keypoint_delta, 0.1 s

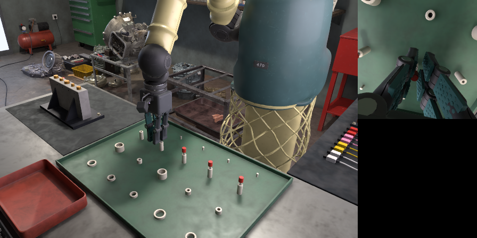R -63 459 747, 0 100 0, -73 0 68, 11. Camera 522, 0 48 88, 100 0 0

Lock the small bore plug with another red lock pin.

R501480501496499503503499497
